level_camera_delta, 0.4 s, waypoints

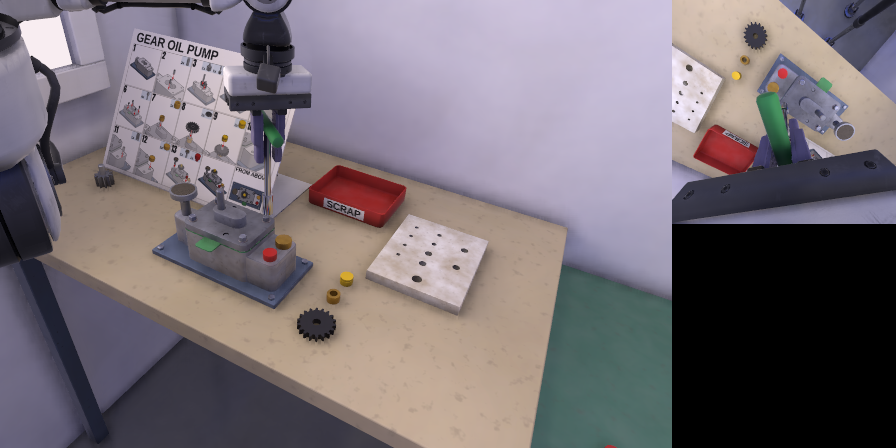R -78 311 607, -1 100 -4, -94 -2 -35, 16. Base. Camera 517, 4 58 81, 100 -7 0

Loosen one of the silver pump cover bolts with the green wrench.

R500502500500500500485 B500500500
